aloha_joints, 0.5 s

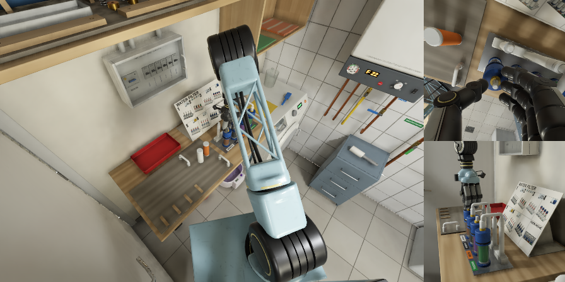R joints -8 53 -18 94 24 37 15, 772 -58 186, 0 0 -100, 79 -61 0, 23, tips 0 -24 176, 30 21 178, 0 22 178, -30 21 178. Torso joints 780. Camera 14 188 1045, 61 -12 -78, -19 -98 0
[-0.141, 0.926, -0.317, 1.637, 0.424, 0.650, 0.257, 0.15, 0.000, -0.024, 0.176, 0.030, 0.021, 0.178, 0.000, 0.022, 0.178, -0.030, 0.021, 0.178, 0.780]

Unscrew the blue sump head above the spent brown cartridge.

[-0.297, 0.986, -0.547, 1.634, 0.704, 0.725, 1.085, 0.14, 0.000, -0.024, 0.176, 0.030, 0.021, 0.178, 0.000, 0.022, 0.178, -0.030, 0.021, 0.178, 0.780]
